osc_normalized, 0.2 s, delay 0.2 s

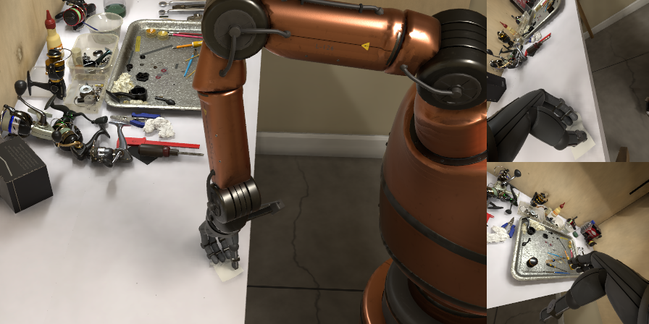R 590 65 223, 0 0 -100, 100 0 0, 81, tips 13 -10 103, 18 89 104, 3 90 105, -11 90 102. L 270 415 10, -25 1 -97, -96 14 25, 17, tips 13 -11 104, 18 -40 102, 4 -41 102, -10 -42 100. Camera -431 1002 1038, 56 -50 -66, -67 -74 0

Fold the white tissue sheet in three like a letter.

[0.000, 0.000, 0.000, 0.000, 0.000, 0.000, -1.00, 0.000, 0.000, 0.000, 0.000, 0.000, 0.000, 0.000, 0.000, 0.000, 0.000, 0.000, 0.000, 0.000, -0.002, 0.006, 0.002, -0.003, 0.218, 0.54, 0.000, 0.000, 0.000, 0.000, 0.000, 0.000, 0.000, 0.000, 0.000, 0.000, 0.000, 0.000]
